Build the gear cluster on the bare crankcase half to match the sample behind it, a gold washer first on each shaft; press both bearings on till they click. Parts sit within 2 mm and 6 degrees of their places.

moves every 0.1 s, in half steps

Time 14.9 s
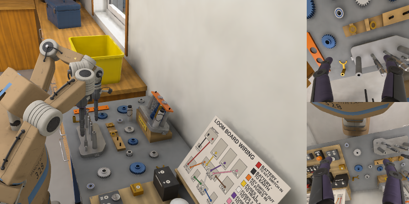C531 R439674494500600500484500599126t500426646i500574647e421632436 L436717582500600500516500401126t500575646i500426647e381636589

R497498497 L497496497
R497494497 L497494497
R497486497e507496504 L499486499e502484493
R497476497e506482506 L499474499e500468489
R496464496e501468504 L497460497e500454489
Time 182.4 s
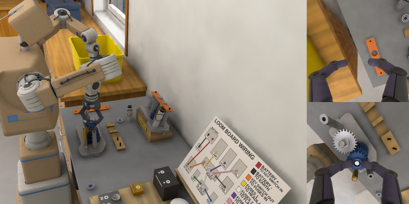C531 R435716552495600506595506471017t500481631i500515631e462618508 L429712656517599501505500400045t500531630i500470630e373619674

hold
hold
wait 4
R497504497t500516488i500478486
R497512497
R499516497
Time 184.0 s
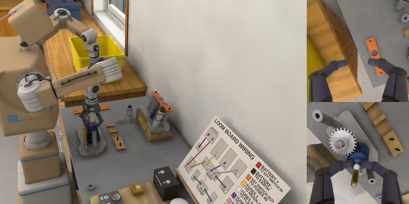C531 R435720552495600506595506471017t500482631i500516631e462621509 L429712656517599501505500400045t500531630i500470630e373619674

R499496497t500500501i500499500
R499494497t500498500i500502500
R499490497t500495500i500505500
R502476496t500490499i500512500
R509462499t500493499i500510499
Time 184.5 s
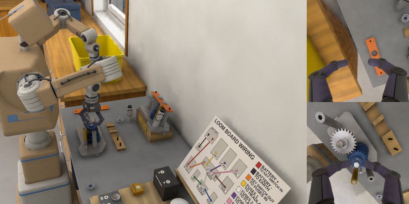C531 R436717552496600506595506471031t500474631i500522632e462619508 L429712656517599501505500400045t500531630i500470630e373619674

R537450505499506497500i500506499
R569448511497512497500t500500499e495462481
R593460515496516498500e495472487
R605478518494516498500t500501500e496488498
R607494518495516496500
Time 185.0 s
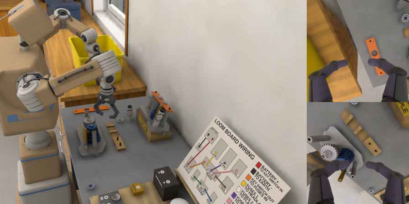C531 R456708556497600503592503460036t500473630i500526631e461612504 L429712656517599501505500400045t500531630i500470630e373619674

R605502518495516496500
R596514514495516496500
R575522512498512495500
R547524507500508496500
R519522501
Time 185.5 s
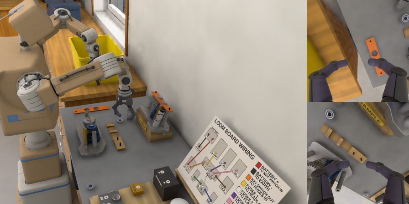C531 R476712559499600500587501450036t500473630i500526631e460617511 L429712656517599501505500400045t500531630i500470630e373619674

R502514496
hold
hold
hold
B500499497
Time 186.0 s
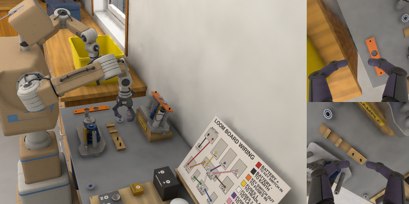C531 R476714559500600500587500451036t500473630i500526631e461619511 L429712656517599501505500400045t500531630i500470630e373619674

R499498497 B499498486
B498495471
B497492456
B496490444
B494488433
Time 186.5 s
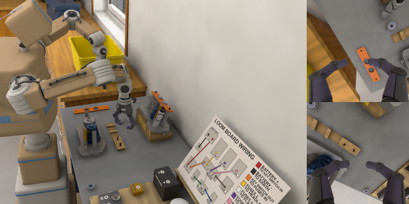C531 R477714540500600500579500439036t500473630i500526631e457619497 L444712642516599498491500400045t500531630i500470630e388619669

B494487426
B494486423
B494486425
B494487427
R496498498 B495489435
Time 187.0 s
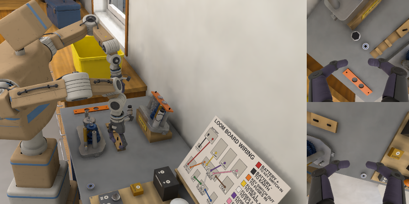C531 R472714504500600500561500420036t500473630i500526631e441619468 L467712611515599494465500406045t500531630i500470630e419619652

B496490446
B497492460
B498495475
hold
hold
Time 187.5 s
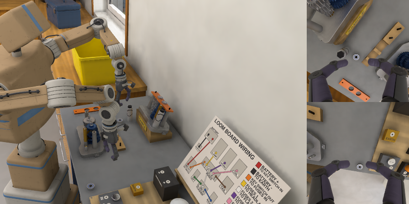C531 R467714490501600500552500415036t500473630i500526631e430619455 L473712597515599493456500410045t500531630i500470630e432619641

hold
hold
hold
L510502517500494500500
L523512542502486502500
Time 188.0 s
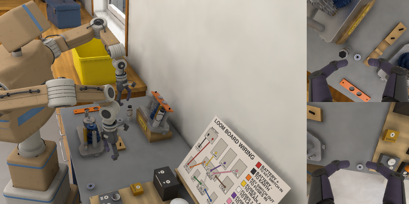C531 R467714490500600500552500415036t500473630i500526631e430619455 L474713600515599493458500409045t500531630i500470630e432620641

L531526559502480504500
L530536557502480504500
L520538540
L508528517502494498500
L498514502
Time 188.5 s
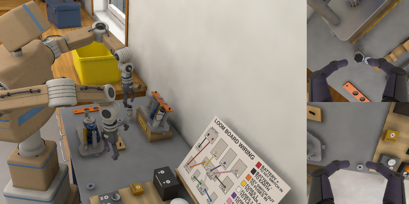C531 R467714490500600500552500415036t500473630i500526631e430619455 L480721610513599496469500405045t500531630i500470630e432625642

hold
L496498498500500500500
hold
L498496498
hold
hold
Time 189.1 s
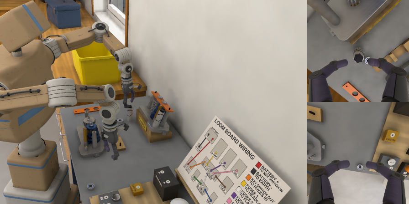C531 R467714490500600500552500415036t500473630i500526631e430619455 L480721610513599496469500405045t500531630i500470630e432626642

hold
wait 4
L500510496500506500500t500493500i500505500
L499522494500510500500
L499530494500510500500i500505500
L498528496t500497500i500505500
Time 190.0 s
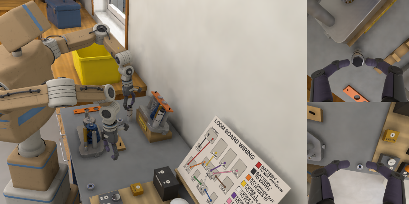C531 R467714490500600500552500415036t500473630i500526631e430619455 L480727610513599495464500407033t500524630i500474630e434628641

L498524498i500505500
L498514498t500503500i500505500
L496506498i500502500
Lt500496498i500508497
Lt500489495i500515492
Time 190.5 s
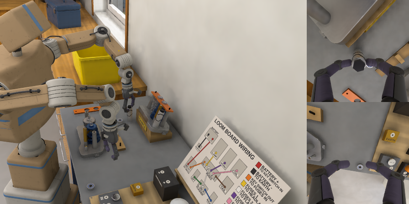C531 R467714490500600500552500415036t500473630i500526631e430619455 L480730610513599495464500407028t500524630i500480630e434630641

Lt500485493i500521488
Li500519489
Lt500485493i500521488
hold
L498492498i500522488
L498482498
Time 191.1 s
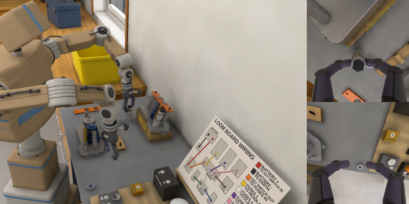C531 R467714490500600500552500415036t500473630i500526631e430619455 L480730610513599495464500407026t500522629i500480630e434630641

L498468498
L498458498
L496456498
L498468498
L498484498
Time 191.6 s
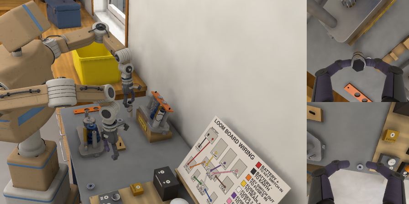C531 R467714490500600500552500415036t500473630i500526631e430619455 L480722610513599495464500407026t500522630i500480630e433626642

hold
hold
L486486481
L474476463
L461464440
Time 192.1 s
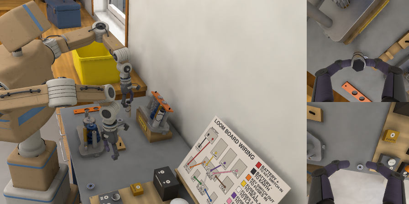C531 R467714491500600500552500415036t500473630i500526631e430619455 L477719605513599495464500407026t500522630i500480630e433625642

L451456423e513470470
L446452413e516464460
L444450410500500502500
L442452408
L439452406500502502500
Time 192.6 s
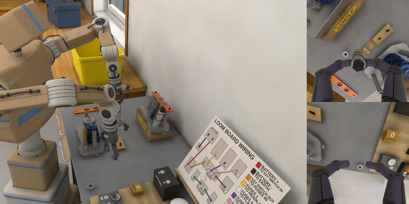C531 R467714490500600500552500415036t500473630i500526631e430619455 L464708583513599495464500407025t500522630i500480630e436617632

L439454404
L442456408
L441458406
L439460406e509466415
L439462404498500504500e502466409
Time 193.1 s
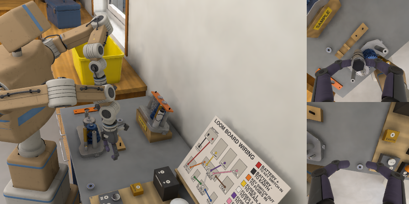C531 R467714490500600500552500415036t500473630i500526631e430619456 L449698559513599495463500407025t500522630i500480630e440608613

L439466406
L439472406
L439476406
L442492410
L449510419500502502500
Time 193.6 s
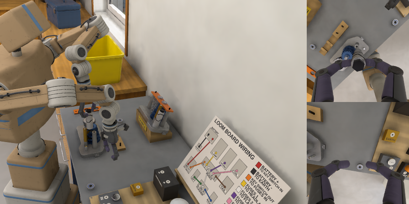C531 R467714490500600500552500415036t500473630i500526631e431619456 L435694535511599495463500407025t500522630i500480630e438602588

L464532448
L481544474
L493550495
L498550502
L498548504
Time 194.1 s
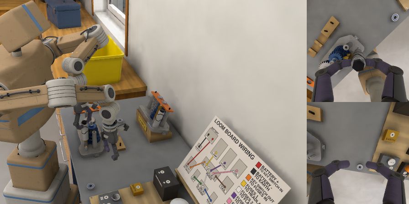C531 R467714490500600500552500415036t500473630i500526631e431619456 L432707530510599496462500407025t500522630i500480630e439610577

L496546502
L496538500
L496526500
L498512502
hold
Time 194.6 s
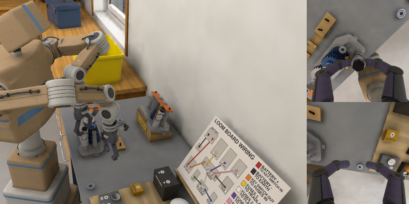C531 R467714490500600500552500415036t500473630i500526631e431619456 L432715530511599495462500407025t500522630i500480630e441617575

L498496502
hold
hold
hold
L498496502
hold
hold
L496496502
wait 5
L498504500500500498500
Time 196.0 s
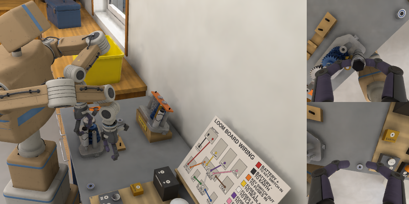C531 R467714490500600500552500415036t500473630i500526631e431619456 L432715530511599495462499407025t500522630i500480630e441617575

L500510498
L500516498500500498500e499508492
L498520498
L498524500
L496526502
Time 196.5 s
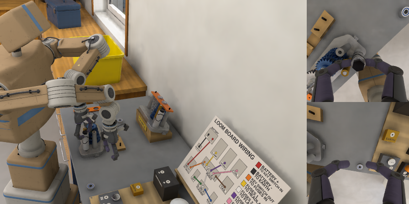C531 R467714490500600500552500415036t500473630i500526631e430619456 L432721529512599495462500407025t500522630i500480630e441620573

L498524502
L498516502
L498506502
hold
hold
L498496500
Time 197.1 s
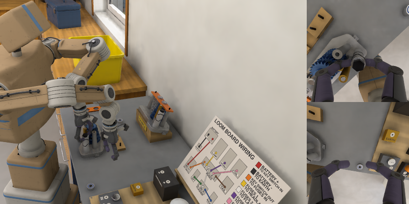C531 R467714490500600500552500415036t500473630i500526631e430619456 L432724529512599495462500407025t500522630i500480630e442624572

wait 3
Lt500493497i500512494
Lt500500499i500501500
L498494500t500502500i500498500
L498488502t500504500i500496500
L498474502t500509501i500491499
L505458508i500490499
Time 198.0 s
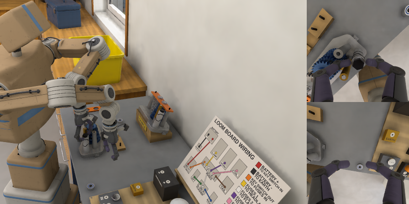C531 R467714490500600500552500415036t500473630i500526631e430619456 L432722529512599495462500407035t500527630i500476630e442622573

L527450523500498502500t500504500i500494500
L551454541503496506500t500500499
L570478555503492508500
L583506563503492508500t500499500
L586530567503492508500
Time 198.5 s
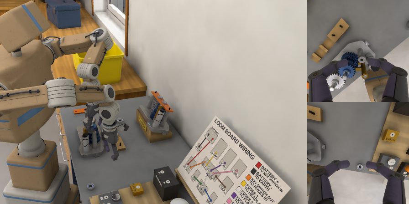C531 R467714490500600500552500415036t500473630i500526631e431619456 L446715540507600497466499406045t500531630i500470630e444617588

L584542565503492508500
L577554560503492506500
L568562555503492506500
L555566542502494504500
L540566532502496502500
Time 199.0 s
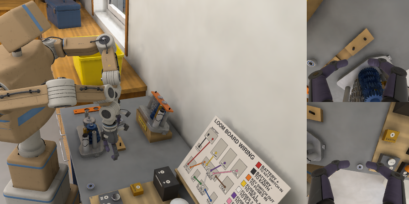C531 R467714490501600500552500415036t500473630i500526631e430619455 L465730555500600499473500404044t500531630i500470630e448628596

L520550514
L505532506
L498514500
hold
hold
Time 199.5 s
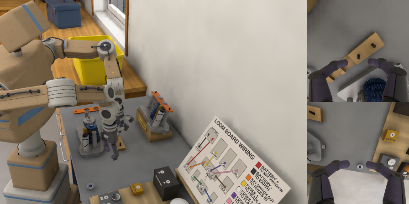C531 R467714490500600500552500415036t500473630i500526631e430619455 L468738557500600500473500404044t500531630i500470630e448634596

hold
L498498500
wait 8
L498510496t500493500i500505500
L497522494500498502500
L496524496
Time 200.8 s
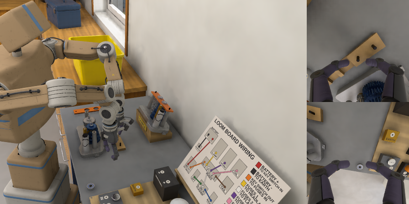C531 R467714490500600500552500415036t500473630i500526631e430619456 L468742556499600500474500403035t500525630i500474630e448636595

L496518498t500497500i500505500
L498510500i500505500
Lt500503500
Li500505500
Li500505501
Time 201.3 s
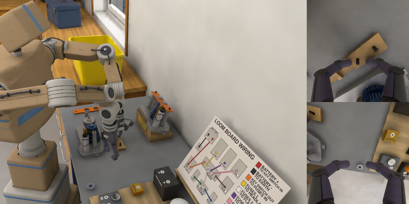C531 R467714490500600500552500415036t500473630i500526631e430619456 L468744556500600500474500403030t500526630i500480630e448639594

hold
Li500505500
Li500505500
Li500505500
Li500505500
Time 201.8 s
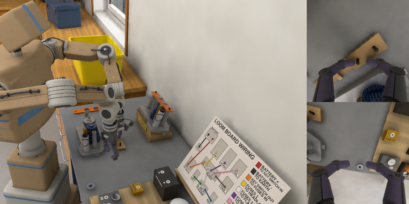C531 R467714490500600500552500415036t500473630i500526631e430619456 L468744556500600500474500403024t500527630i500486631e448639594

Li500505500
Li500505500
Li500505500
Li500506500
Lt500492498i500505496
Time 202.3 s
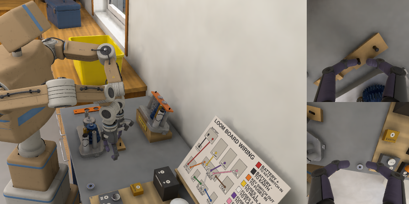C531 R467714490500600500552500415036t500473630i500526631e430619456 L468744556500600500474500403017t500527630i500492632e448639594

Lt500487496i500512492
Lt500484493i500518486
Lt500488494i500519485
Lt500489496i500521485
L495494492
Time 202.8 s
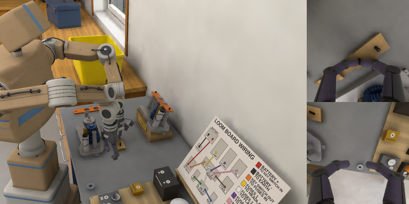C531 R467714491500600500552500415036t500473630i500526631e430619456 L468744557500600500474500403003t500514626i500494630e448639594

Lt500490496i500522484
Li500523482
hold
hold
hold
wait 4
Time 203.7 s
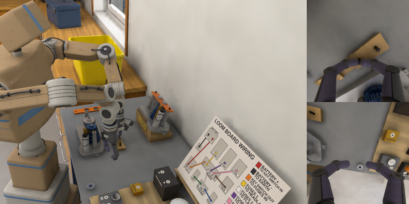C531 R467714490500600500552500415036t500473630i500526631e430619456 L468744557500600500474500403003t500513627i500494631e448639594

hold
hold
hold
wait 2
L495484492
L495468492
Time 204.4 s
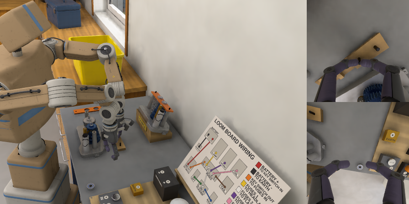C531 R467714490500600500552500415036t500473630i500526631e430619456 L468742557500600500474500403003t500514628i500494631e448638594

L491442491498502500500
L483422490500506500500
L469408489500516500500e492432505
L452406483500524500500e488426501
L437410479500532500500
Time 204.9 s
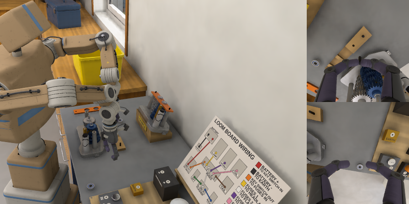C531 R467714490500600500552500415036t500473630i500526631e430619455 L463724554501600500465500406002t500514628i500495631e447623597

L429416474500536502500
L424422472502538502500
L427436474502536502500
L431450475502534502500
L443466480500530502500
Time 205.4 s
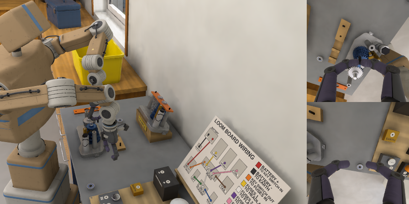C531 R467714490500600500552500415036t500473630i500526631e431619456 L444706547501600500435501424002t500514628i500495631e442609594

L462490486500520502500
L481506494
L492510497
hold
hold
hold
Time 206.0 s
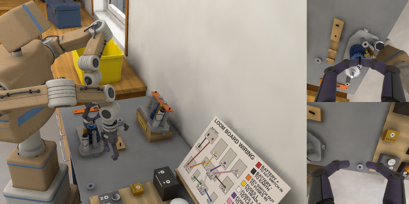C531 R467714490500600500552500415036t500473630i500526631e431619456 L440707546500600500431500428002t500514628i500495631e442609592

B500500503
B500500513
B500499528
B500499544
B500499557
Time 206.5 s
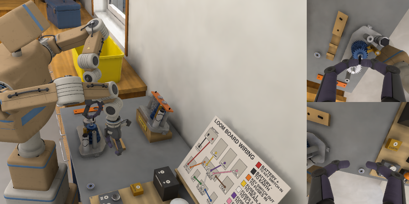C531 R470714500500600500560500420036t500473630i500526631e436619461 L438707552500600500438500422002t500514628i500496631e437609597

B499500566
B499500574
B500499575
B500499575
B499499572
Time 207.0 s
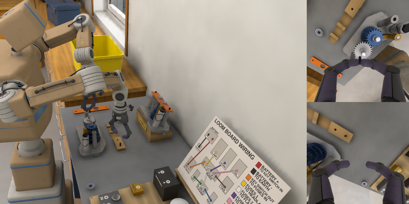C531 R474714528500600500579500438036t500473630i500526631e450619481 L430707571500600500460500408002t500514628i500496631e418609614

L498498500 B499499565
B500499552
B500500539
B500500523
hold
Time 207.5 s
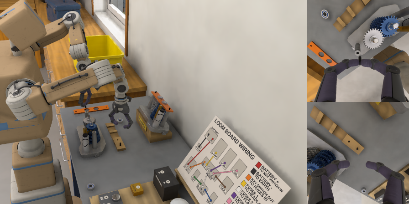C531 R473714544500600500587500450036t500473630i500526631e457619496 L423707580500600500474500403002t500514628i500496631e402609621

hold
hold
hold
hold
R497518501t500503500i500496500 L498484499
